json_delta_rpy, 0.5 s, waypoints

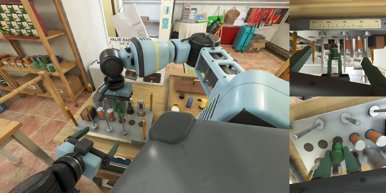R 451 -304 959, 0 0 -100, 92 40 0, 26. L 411 -170 956, 33 -83 -45, 94 26 20, 110. Base. Head -55 40. Camera 159 -70 1330, 44 -63 -64, -82 -57 0

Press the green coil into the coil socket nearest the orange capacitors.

{"right": {"position": {"x": 0.6, "y": 0.5, "z": -7.8}, "grip": 0.18}, "left": {"position": {"x": -0.1, "y": 0.2, "z": -1.2}, "rotation": {"roll": 0.0, "pitch": 0.1, "yaw": 0.0}}, "base": {"forward": 0.1, "left": 0.0, "turn_left": 0.0}, "head": {"pan": 0.1, "tilt": 0.0}}
